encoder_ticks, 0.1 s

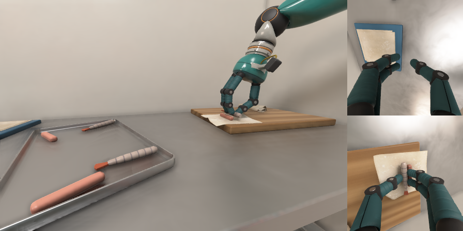R joints 130 96 -109 107 120 -63 -53, 490 -305 896, 6 33 -94, 16 93 34, 8, tips 0 -14 145, 12 12 146, -12 11 146. L joints 112 93 -76 114 96 -81 47, 507 311 935, 21 0 -98, -98 1 -21, 21, tips 0 20 145, 12 -19 147, -12 -18 147. Torso joints 383. Base. Head -18 12. Camera 184 -29 960, 93 -30 -21, -31 -95 0
3522,3142,812,3263,3419,1329,1440,8,0,-14,145,12,12,146,-12,11,146,3321,3102,1189,3347,3136,1129,2587,21,0,20,145,12,-19,147,-12,-18,147,383,0,0,2048,1844,2184

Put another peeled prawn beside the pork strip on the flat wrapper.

3510,3142,812,3254,3432,1339,1425,0,0,-11,144,12,8,145,-12,9,146,3321,3102,1189,3346,3136,1129,2587,21,0,19,146,12,-19,147,-12,-18,147,383,0,0,2048,1844,2184
